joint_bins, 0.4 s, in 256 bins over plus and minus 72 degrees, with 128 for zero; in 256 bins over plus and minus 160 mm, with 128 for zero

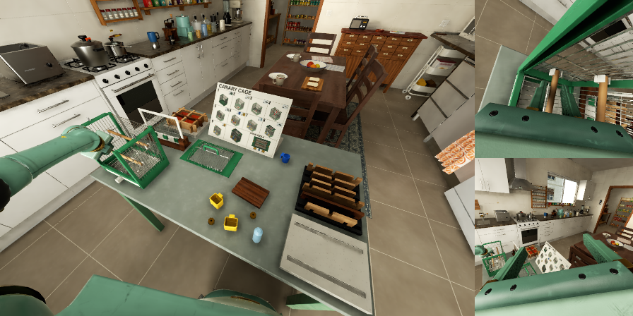R joints 94 56 -32 121 -126 75 -7, 467 -188 680, 81 59 -7, 58 -75 32, 110. L joints 56 63 -63 53 65 -46 -81, 552 689 114, 49 43 -76, 87 -24 42, 28. Torso joints 358. Base. Head 10 47. Camera 138 14 614, 68 12 -73, 17 -98 0

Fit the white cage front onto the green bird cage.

128 128 128 128 128 128 128 255 126 140 129 151 126 118 143 64 128 128 128 128 128 128
